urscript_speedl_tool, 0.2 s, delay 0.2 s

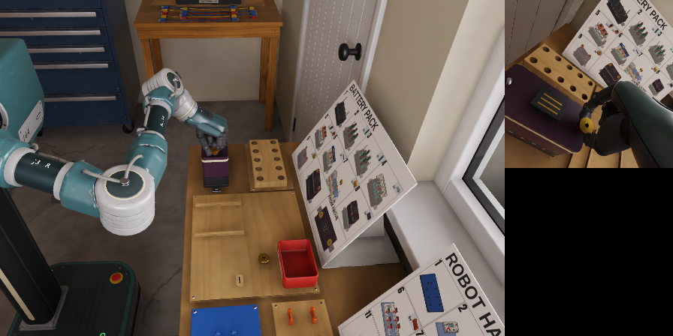R -88 636 813, 3 100 -1, 100 -3 10, 5, tips 5 34 124, 25 62 125, 7 45 69, -10 41 62, -21 41 56. Camera 758, 2 65 76, 100 -2 0

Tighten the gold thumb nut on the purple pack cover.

speedl(in_tool([0.000, 0.000, 0.000, 0.00, 0.00, 0.00]), a=5)
rq_move(255)
set_thumb([0.009, -0.001, -0.004])
set_index([-0.008, 0.003, 0.000])
set_middle([0.000, 0.000, 0.000])
set_ring([0.000, 0.000, 0.000])
set_little([0.000, 0.000, 0.000])
